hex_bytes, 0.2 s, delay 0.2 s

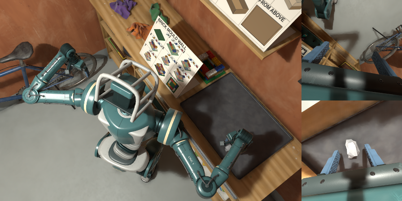R 438 1273 311, 0 100 1, -38 -1 92, 64. L -435 1202 753, 0 100 0, -92 0 38, 110. Base. Camera 1320, 0 91 42, 100 0 0

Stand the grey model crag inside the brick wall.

8017FD81D8008008006BE800800800800800800000800800800
